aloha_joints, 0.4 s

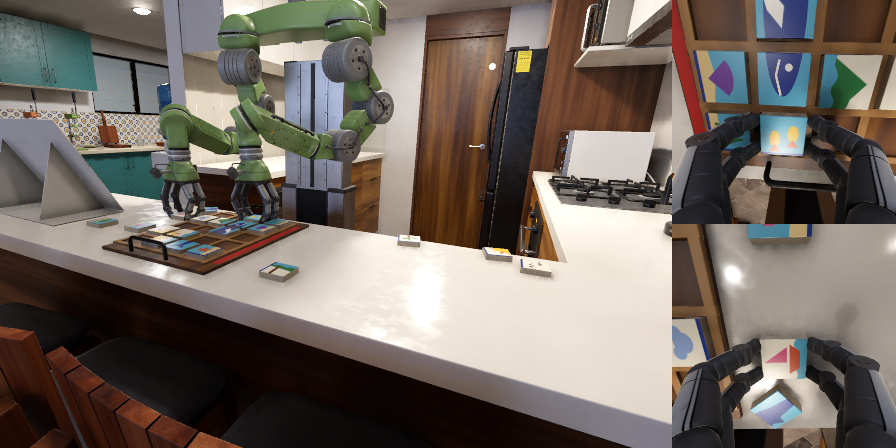R joints -8 -41 77 71 128 137 -134, 399 -154 975, 0 0 -100, 0 -100 0, 47, tips 18 -31 146, 18 32 146, -18 32 147, -18 -31 146. L joints -26 -42 77 74 119 145 -122, 363 74 988, 0 6 -100, 0 -100 -6, 52, tips 18 33 146, 18 -35 146, -18 -35 147, -18 32 146. Torso joints 824. Base. Camera 1120 675 1225, -87 -42 -26, -44 90 2
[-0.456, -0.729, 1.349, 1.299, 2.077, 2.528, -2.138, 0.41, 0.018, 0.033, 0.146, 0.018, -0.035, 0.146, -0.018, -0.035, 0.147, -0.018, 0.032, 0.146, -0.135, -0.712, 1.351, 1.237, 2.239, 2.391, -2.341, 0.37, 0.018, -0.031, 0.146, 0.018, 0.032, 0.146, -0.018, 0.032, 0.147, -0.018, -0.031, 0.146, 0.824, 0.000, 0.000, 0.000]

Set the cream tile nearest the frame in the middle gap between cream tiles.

[-0.446, -0.744, 1.394, 1.284, 2.050, 2.561, -2.158, 0.41, 0.018, 0.033, 0.146, 0.018, -0.035, 0.146, -0.018, -0.034, 0.146, -0.018, 0.034, 0.146, -0.135, -0.731, 1.405, 1.228, 2.201, 2.443, -2.361, 0.25, 0.018, -0.020, 0.144, 0.018, 0.015, 0.143, -0.018, 0.015, 0.143, -0.018, -0.015, 0.142, 0.824, 0.000, 0.000, 0.000]
